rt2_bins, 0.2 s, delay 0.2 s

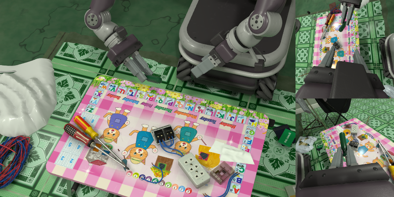R 529 -180 406, 37 79 -49, 92 -40 5, 17. L 518 -8 489, 13 -64 -76, -94 16 -30, 60. Camera 1347 201 1429, -56 -26 -78, -34 94 -7

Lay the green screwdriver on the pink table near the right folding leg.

0 122 103 100 102 146 106 255 128 128 128 128 128 128 92
